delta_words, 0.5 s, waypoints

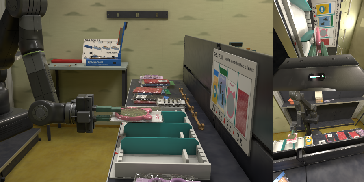R -57 263 872, 100 0 -2, 0 -100 0, 15. Base. Camera 342, 0 22 98, 100 0 0

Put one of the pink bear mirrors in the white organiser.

R left 1 down 13 near 51 cw 1 close 4 B500500500
